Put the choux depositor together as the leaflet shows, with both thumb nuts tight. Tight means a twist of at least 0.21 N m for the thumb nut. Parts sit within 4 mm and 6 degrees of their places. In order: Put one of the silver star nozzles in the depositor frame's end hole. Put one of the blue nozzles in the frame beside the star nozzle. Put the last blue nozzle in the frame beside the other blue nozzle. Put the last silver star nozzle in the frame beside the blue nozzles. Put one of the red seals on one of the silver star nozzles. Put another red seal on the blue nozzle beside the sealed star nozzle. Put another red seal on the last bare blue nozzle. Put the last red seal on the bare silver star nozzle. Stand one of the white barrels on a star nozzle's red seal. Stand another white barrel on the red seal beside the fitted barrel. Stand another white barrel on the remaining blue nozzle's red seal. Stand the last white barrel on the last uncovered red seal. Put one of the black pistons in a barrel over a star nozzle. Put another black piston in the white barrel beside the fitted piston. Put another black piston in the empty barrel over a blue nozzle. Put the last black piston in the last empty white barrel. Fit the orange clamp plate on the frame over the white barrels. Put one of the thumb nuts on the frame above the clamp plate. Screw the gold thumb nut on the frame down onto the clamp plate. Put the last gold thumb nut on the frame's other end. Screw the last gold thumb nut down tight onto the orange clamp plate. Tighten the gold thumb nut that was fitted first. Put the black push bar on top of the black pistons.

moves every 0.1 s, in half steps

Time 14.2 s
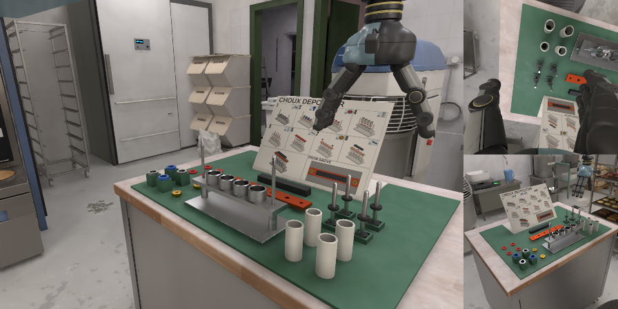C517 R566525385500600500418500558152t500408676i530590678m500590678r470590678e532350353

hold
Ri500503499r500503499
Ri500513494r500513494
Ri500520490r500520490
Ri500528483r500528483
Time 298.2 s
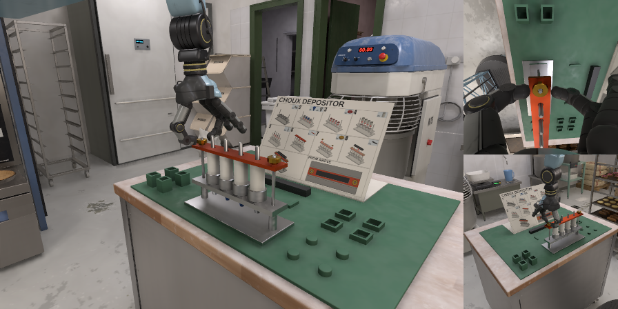C517 R478546440504600504576495564037t500469658i530624658m500529660r470625657e462367404

R500468500
R499476498
hold
hold
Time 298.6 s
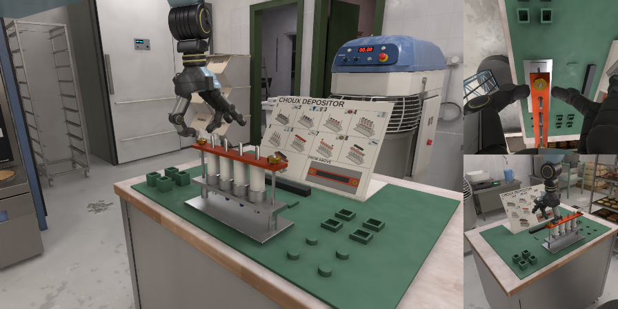C517 R478541440504600504576495564037t500469658i530624657m500529660r470625657e461363401

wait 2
Rt500500501
Rt500493508i500496504m500507507r500495504
Rt500476518i500485511m500526517r500485511
Rt500454520i500473518m500547519r500474517
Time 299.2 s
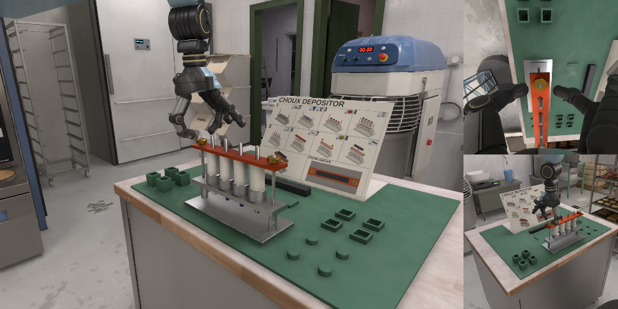C517 R478541440504600504576495564054t500461666i530620661m500538669r470619662e461363401

Rt500452512i500471517m500551510r500472516
Rt500461501
Rt500478496m500516498
hold
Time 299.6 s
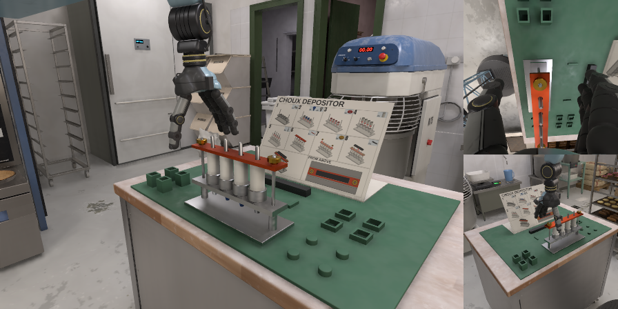C517 R478541440504600504576495564151t500414678i530593677m500587679r470593677e461363401

hold
R503490501t500500499i500497500m500499499r500497500
R504482502t500505500i500494501m500495500r500494501
R509470504t500508500i500491500m500492500r500491500
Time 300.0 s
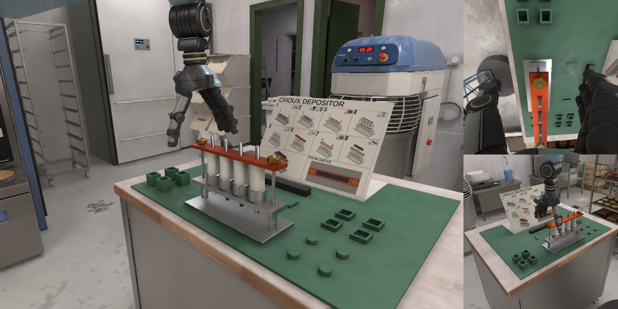C517 R478539440504600504576495564152t500410676i530588678m500588678r470588678e461361400

R519468504t500510500i500490500m500490500r500490500
R535468511t500510500i500490500m500490500r500490500
R547474515t500509500i500490500m500490500r500490500
R558482521t500507500i500490500m500490500r500490500
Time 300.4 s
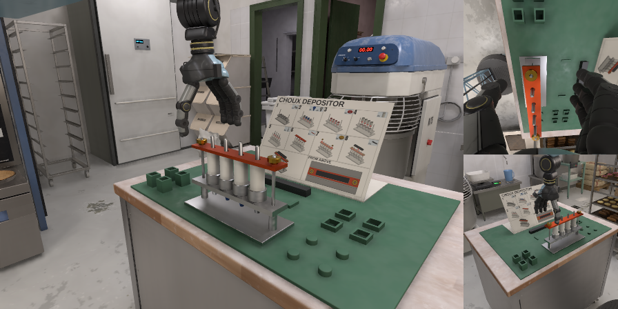C517 R484533442504600504576495564130t500422676i530575679m500575679r470575678e464358397

R563488525500498500500t500506500i500490500m500489500r500489500
R564496524t500506500i500489500m500489500r500489500
R566500523500498500500t500507500i500489500m500489500r500489500
R565504521500498500500t500508500i500489500m500489500r500489500
